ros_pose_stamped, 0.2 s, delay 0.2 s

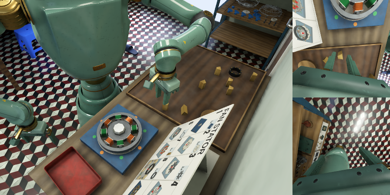R 250 -351 687, 0 0 -100, -49 -87 0, 108. L 462 143 922, 0 0 -100, -99 -11 0, 34. Base. Camera 863 -155 1491, -57 33 -75, 48 88 1
right_pose: {position: {x: 0.2503, y: -0.3506, z: 0.6869}, orientation: {x: 0.967, y: -0.254, z: 0.000, w: 0.002}}
right_gripper: {position: 0.1077}
left_pose: {position: {x: 0.4618, y: 0.1433, z: 0.9217}, orientation: {x: -0.746, y: 0.666, z: 0.001, w: 0.000}}
left_gripper: {position: 0.0341}
base: {forward: 0.0000, left: 0.0000, turn_left: 0.000}

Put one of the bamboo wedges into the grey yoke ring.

right_pose: {position: {x: 0.2500, y: -0.3503, z: 0.6862}, orientation: {x: 0.967, y: -0.254, z: 0.000, w: 0.002}}
left_pose: {position: {x: 0.4576, y: 0.1622, z: 0.9232}, orientation: {x: -0.827, y: 0.562, z: 0.001, w: 0.000}}
base: {forward: 0.0001, left: -0.0001, turn_left: 0.000}
